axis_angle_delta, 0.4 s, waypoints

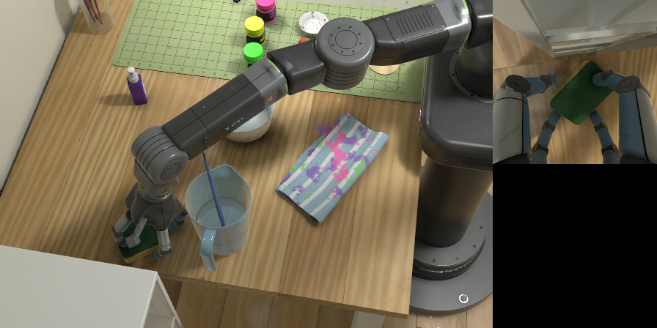R 636 434 31, 21 16 -96, 62 -79 0, 80, tips 0 -48 146, 48 0 147, 0 47 146, -48 0 147. Camera 278 918 1226, 15 -48 -86, -98 -19 -6

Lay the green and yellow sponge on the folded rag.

position: 0.0 0.0 -0.1; gripper: 5.9; thumb: 0.0 1.2 0.0; index: -1.2 0.1 0.0; middle: 0.0 -1.2 0.0; ring: 1.2 0.0 0.0
